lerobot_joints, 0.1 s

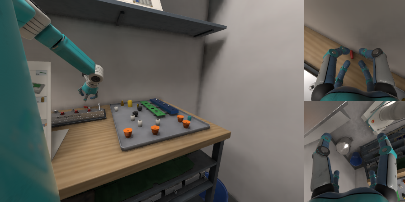R joints 86 54 -69 103 -83 92 158, 448 -181 1047, 0 0 -100, 0 100 0, 126, tips 0 -73 123, 72 0 123, 0 72 123, -72 0 123. L joints 71 101 -115 76 59 -56 -106, 278 864 963, -12 75 -65, 55 59 59, 34, tips 0 24 123, 24 0 124, 0 -24 123, -24 0 123. Torso joints 476. Base. Head 50 15. Camera 137 72 1119, 62 74 -26, 77 -64 0
{"right_j1.pos": 85.5, "right_j2.pos": 53.6, "right_j3.pos": -69.0, "right_j4.pos": 103.4, "right_j5.pos": -83.3, "right_j6.pos": 92.4, "right_j7.pos": 157.7, "right_grip.pos": 100, "right_thumb_x.pos": 0.0, "right_thumb_y.pos": -72.6, "right_thumb_z.pos": 123.2, "right_index_x.pos": 72.4, "right_index_y.pos": 0.0, "right_index_z.pos": 123.3, "right_middle_x.pos": 0.0, "right_middle_y.pos": 72.4, "right_middle_z.pos": 123.3, "right_ring_x.pos": -72.4, "right_ring_y.pos": 0.0, "right_ring_z.pos": 123.3, "left_j1.pos": 71.4, "left_j2.pos": 100.6, "left_j3.pos": -114.8, "left_j4.pos": 76.2, "left_j5.pos": 59.3, "left_j6.pos": -55.8, "left_j7.pos": -106.1, "left_grip.pos": 27, "left_thumb_x.pos": 0.0, "left_thumb_y.pos": 23.9, "left_thumb_z.pos": 123.2, "left_index_x.pos": 24.0, "left_index_y.pos": 0.0, "left_index_z.pos": 123.5, "left_middle_x.pos": 0.0, "left_middle_y.pos": -23.9, "left_middle_z.pos": 123.4, "left_ring_x.pos": -23.9, "left_ring_y.pos": 0.0, "left_ring_z.pos": 123.2, "t1.pos": 476.2, "forward.pos": 0.0, "left.pos": 0.0, "turn_left.pos": 0.0, "pan.pos": 49.9, "tilt.pos": 15.0}

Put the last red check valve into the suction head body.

{"right_j1.pos": 85.5, "right_j2.pos": 53.6, "right_j3.pos": -69.1, "right_j4.pos": 103.5, "right_j5.pos": -83.3, "right_j6.pos": 92.4, "right_j7.pos": 157.7, "right_grip.pos": 100, "right_thumb_x.pos": 0.0, "right_thumb_y.pos": -72.5, "right_thumb_z.pos": 123.2, "right_index_x.pos": 72.3, "right_index_y.pos": 0.0, "right_index_z.pos": 123.3, "right_middle_x.pos": 0.0, "right_middle_y.pos": 72.3, "right_middle_z.pos": 123.3, "right_ring_x.pos": -72.3, "right_ring_y.pos": 0.0, "right_ring_z.pos": 123.3, "left_j1.pos": 69.8, "left_j2.pos": 96.2, "left_j3.pos": -120.0, "left_j4.pos": 75.2, "left_j5.pos": 53.1, "left_j6.pos": -54.3, "left_j7.pos": -99.9, "left_grip.pos": 27, "left_thumb_x.pos": 0.0, "left_thumb_y.pos": 23.4, "left_thumb_z.pos": 123.2, "left_index_x.pos": 24.1, "left_index_y.pos": 0.0, "left_index_z.pos": 123.5, "left_middle_x.pos": 0.0, "left_middle_y.pos": -24.0, "left_middle_z.pos": 123.3, "left_ring_x.pos": -24.0, "left_ring_y.pos": 0.0, "left_ring_z.pos": 123.2, "t1.pos": 476.5, "forward.pos": 0.0, "left.pos": 0.0, "turn_left.pos": 0.0, "pan.pos": 49.9, "tilt.pos": 15.0}
